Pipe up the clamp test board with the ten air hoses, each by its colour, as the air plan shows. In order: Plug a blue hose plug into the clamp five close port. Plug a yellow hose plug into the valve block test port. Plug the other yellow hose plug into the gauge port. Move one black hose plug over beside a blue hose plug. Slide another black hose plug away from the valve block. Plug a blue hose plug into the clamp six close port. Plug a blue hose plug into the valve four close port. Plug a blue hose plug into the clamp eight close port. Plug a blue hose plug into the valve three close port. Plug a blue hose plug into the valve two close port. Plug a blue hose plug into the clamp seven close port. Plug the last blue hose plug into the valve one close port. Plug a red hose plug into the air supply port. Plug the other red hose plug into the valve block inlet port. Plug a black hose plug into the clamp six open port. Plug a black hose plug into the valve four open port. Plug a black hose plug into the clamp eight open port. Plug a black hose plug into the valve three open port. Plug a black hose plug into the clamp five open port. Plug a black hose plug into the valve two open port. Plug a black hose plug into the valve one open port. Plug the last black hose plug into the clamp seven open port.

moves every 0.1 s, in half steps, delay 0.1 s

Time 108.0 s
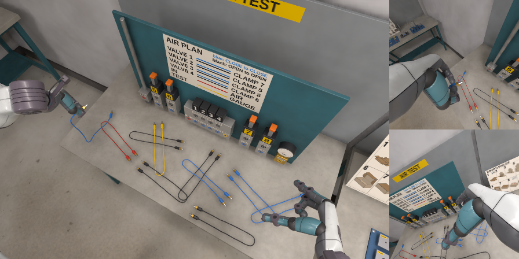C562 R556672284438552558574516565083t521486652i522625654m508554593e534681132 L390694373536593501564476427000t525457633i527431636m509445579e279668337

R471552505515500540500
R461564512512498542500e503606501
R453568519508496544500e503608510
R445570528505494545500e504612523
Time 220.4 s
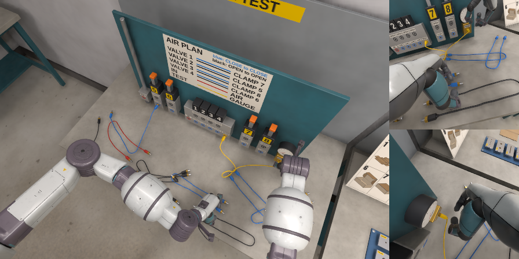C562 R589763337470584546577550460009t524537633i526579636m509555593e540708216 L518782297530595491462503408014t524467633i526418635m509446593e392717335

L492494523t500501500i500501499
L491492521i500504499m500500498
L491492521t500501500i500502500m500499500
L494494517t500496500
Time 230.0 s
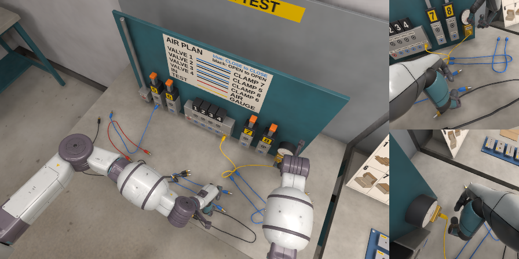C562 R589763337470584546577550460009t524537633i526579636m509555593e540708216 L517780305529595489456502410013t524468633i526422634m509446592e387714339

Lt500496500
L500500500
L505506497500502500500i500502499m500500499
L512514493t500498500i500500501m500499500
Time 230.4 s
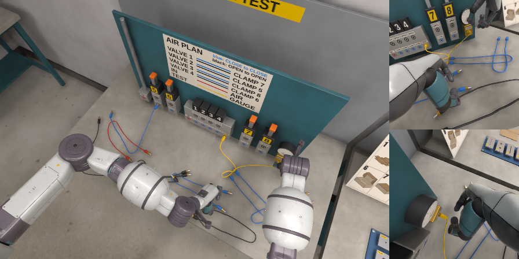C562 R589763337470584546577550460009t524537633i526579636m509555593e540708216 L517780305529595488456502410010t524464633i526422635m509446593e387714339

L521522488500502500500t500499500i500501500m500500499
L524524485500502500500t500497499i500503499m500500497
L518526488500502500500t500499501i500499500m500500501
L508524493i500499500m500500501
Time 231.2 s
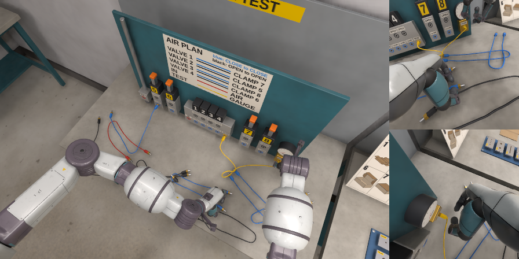C562 R589763337470584546577550460009t524537633i526579636m509555593e540708216 L523788305528595488454502411008t525462634i526422635m509446593e391719335

L511498517
L503504505
L498508497
L497510499
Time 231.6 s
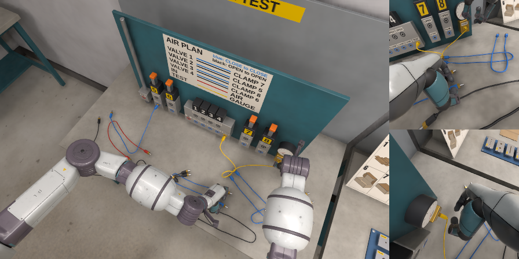C562 R589763337470584546577550460009t524537633i526579636m509555593e540708216 L524788306528595488454502411008t525462634i526422635m509446593e391719335

L500508500
hold
hold
hold
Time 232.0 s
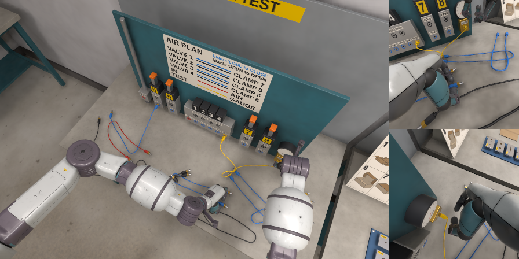C562 R589763337470584546577550460009t524537633i526579636m509555593e540708216 L524789307528595488454502411007t525462633i526422635m509446593e391720335

Lt500499500i500501500
Lt499495500i500504500
Li500505500
Lt500496500i501505500
Lt500497500i500505500
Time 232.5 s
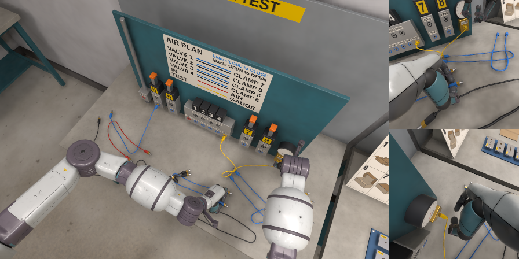C562 R589763337470584546577550460009t524537633i526579636m509555593e540708216 L524789306528595488454502411001t524457633i527426635m509446593e391720335

Lt500501500i500501500
Lt500498499i500503499m500500498
Lt501497498i501504498m500501496
hold
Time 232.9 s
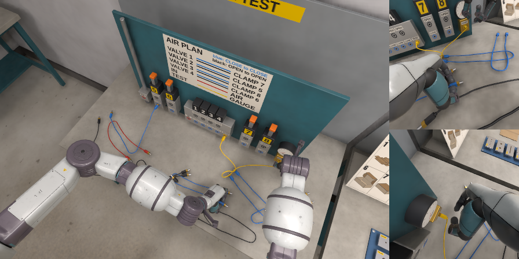C562 R589763337470584546577550460009t524537633i526579636m509555593e540708216 L524789307528595488454502411000t524457633i527428635m509446591e391720335

Lm500500496
Lm500500496
Lt500497499m500500496
Lm500500496
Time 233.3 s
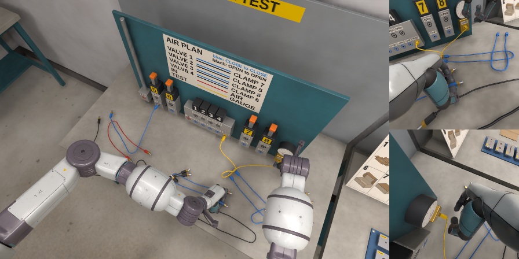C562 R589763337470584546577550460009t524537633i526579636m509555593e540708216 L524789307528595488454502411000t524457633i527428635m509446586e391720335

hold
L500494500m500499497
L501488497e501486502
L501480497
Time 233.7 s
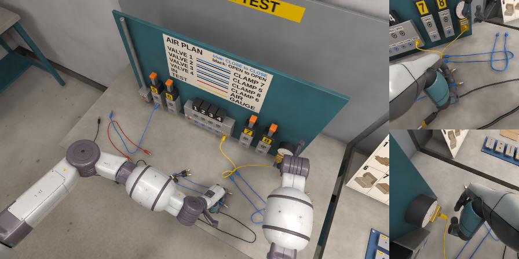C562 R589763337470584546577550460009t524537633i526579636m509555593e540708216 L524788306528595488454502411000t524457633i527429635m509445582e391719335

L501478497t500498499
L500480500i500502500m500500501
L500480500m500500502
L500480500m500500503
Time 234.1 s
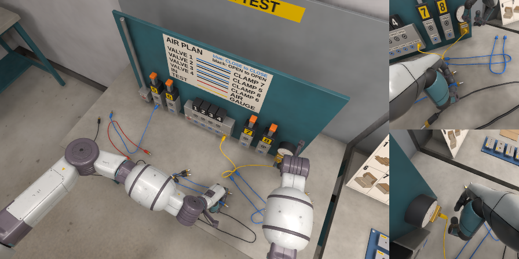C562 R589763337470584546577550460009t524537633i526579636m509555593e540708216 L524784306528595488454502411000t524456633i527429636m509445582e391717336

L500482500i500502499
L501488502
hold
hold
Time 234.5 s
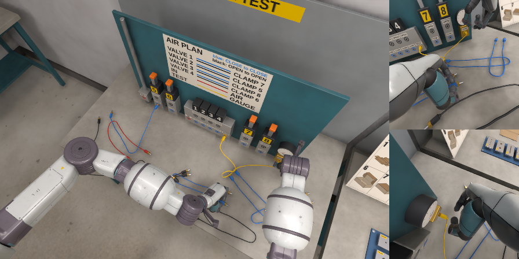C562 R589763337470584546577550460009t524537633i526579636m509555593e540708216 L524781306528595488454502411000t524456633i527429636m509445584e391716336

L500500500
hold
hold
hold
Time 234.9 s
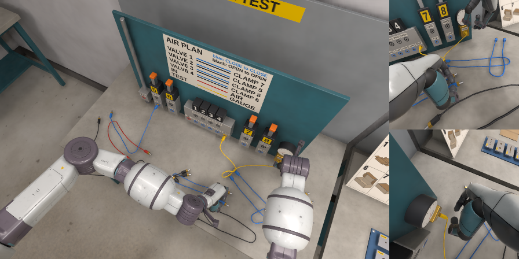C562 R589763337470584546577550460009t524537633i526579636m509555593e540708216 L524781306528595488454502411000t524456633i527429636m509445584e391715336

R491502489500500504500 L486482499498496501500m500500501e492486507
R482504476502500508500 L471464498494490501500t501496499i501504498m500500499
R474504462506500510500 L455442497494484501500i501505497m500500497
R469504453507500512500 L444434499493478504500t500495498i501506497m500500496e476466518
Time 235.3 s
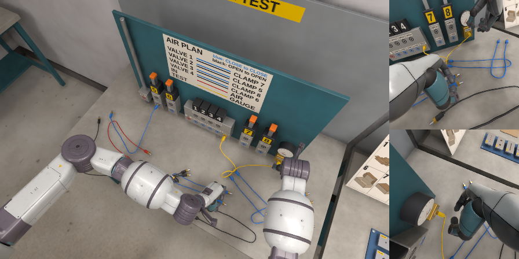C562 R586763333466581547575554461009t524537633i526579636m509555593e541709210 L519775306529595487460499408000t525456633i527429636m509445583e388713338

R467502449507498517500 L439430502491476505500t500494497i501507496m500500496
R467502449508498518500 L438434507491476505500t500493497i501508496m500499497
R468504451506498519500 L432444510490476508500t501492496i502509495e467472518
R467504452506498519500 L429448516490474508500t501491496i502510494
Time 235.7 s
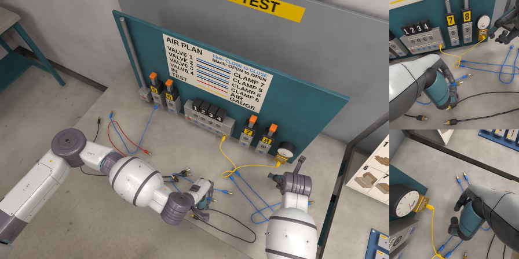C562 R578764323457575551568564464009t524537633i526579636m509555593e544711196 L506762307529595486476493403000t524456633i527429635m509444579e382707342

R465502453509498520500 L423458522490472506500e454478521
R467504452509498520500 L417466528490472506500t501490496
R470504459510498522500 L415472531491472505500
R476506465508498523500 L415478533492472502500e440494520
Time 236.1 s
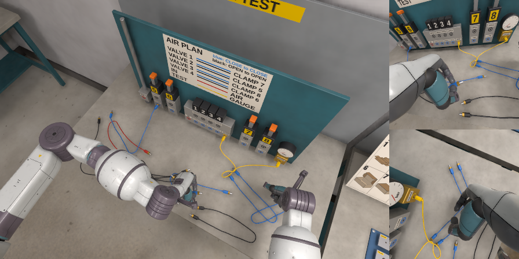C562 R571764314448565555559574469009t524537633i526579636m509555593e544712183 L490754312530594485495486401000t525456633i527429635m509444579e371704347

R483506473508498523500 L416484538492472502500
R487502480510498522500 L416482542492472502500
R490504485510500522500 L417486544492474502500e432496517
R492502493510500522500e500504488 L417488544492474502500
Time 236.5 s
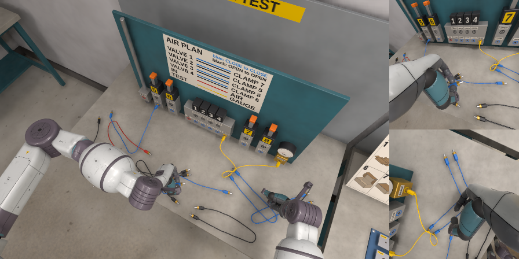C562 R568764310439553558548584474009t524537633i526579636m509555593e544714177 L473751320533593486514481403000t525456633i527429635m509444579e357704350

R488502502509498520500 L420488545493474504500
R483494514511500519500 L423486547492472502500e433492507
R471498525509500520500 L422492550492472502500e429472508
R467490535511500519500 L424494556492470502500e426464507
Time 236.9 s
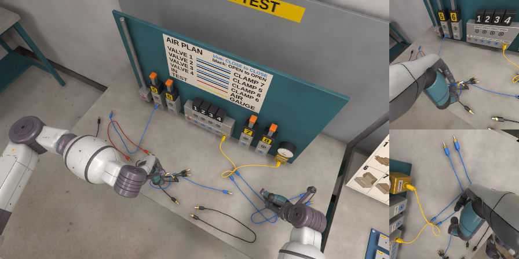C562 R564763312432540562535591480009t524537633i526579636m509555593e544715178 L457749329535593488533476409000t525455633i527429635m509444579e342702353

R460488538510500517500 L433500560494468501500
R457490538509500516500 L442510564496466500500
R456492536509500516500 L451518573496468500500e453508498
R456492536509500516500 L461524581496468500500t500494498i502508496m500500499
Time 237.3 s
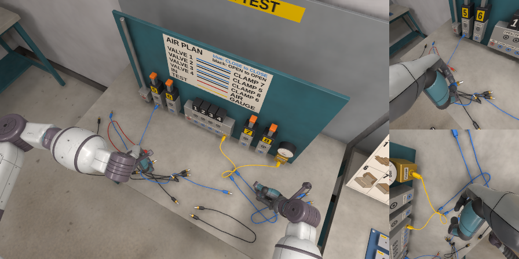C562 R555761320428528564524596486009t524537633i526579636m509555593e543718181 L445750343538592493552472419000t525455633i527429635m509444579e330701353

R453492535509500516500 L470528585497468499500t499496499i501506497
R451494536508500514500 L480530587497468499500
R453496535507500512500 L485530588499470498500t500495498i501507496e490512499
R456496536505500509500 L490530585499468498500t501493497i502508495
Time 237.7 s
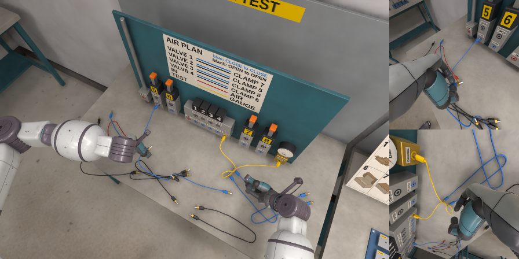C562 R545759327426517565515598491009t524537633i526579636m509555593e542722185 L440756361540592499568469434000t524456633i527429636m509444578e325704352

R455500534504500507500 L499528581499468498500i502509495
R452498533504500507500 L510526577497470499500t500491496i502510494e526512502
R451500532503500505500e498508517 L523526579499480498500i502511494
R453498531503500505500 L533526580499490498500
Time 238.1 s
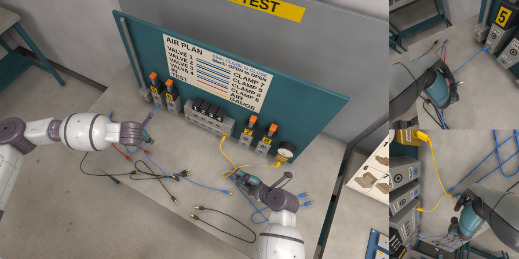C562 R535758334425512565510599493009t524537633i526579636m509555593e542725189 L442762378540592504580467449000t524456633i527429636m509444578e330706353

R452496529505500504500 L537524580
R450498530504500507500 L538526577499498498500e545506498
R449498531504500507500 L542524575
R450498530503500505500 L546522575502498499500
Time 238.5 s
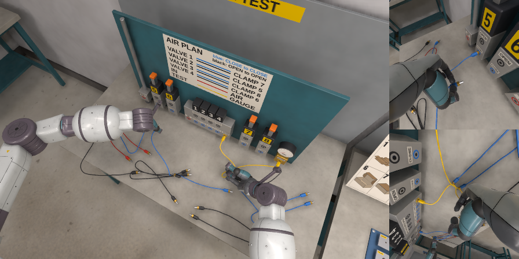C562 R525757341425507565506600496009t524537633i526579636m509555593e541727193 L450766394541591503581466452000t524456633i528429636m509444578e339707352

R455502525502500503500 L546524566502498499500
R462498523503500505500 L543522556e556504494
R470498517 L534516541502498499500
R481500511 L524508528
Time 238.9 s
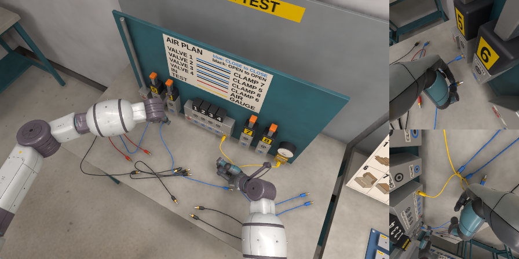C562 R517757345424504565503600498009t524537633i526579636m509555593e540729196 L458771406540591503581466453000t524456633i528429636m509444578e351709351

R490500506501500502500 L514504513
Lt500492496i501509494
L502500499t500495498i501506496
Lt500496499i501505497
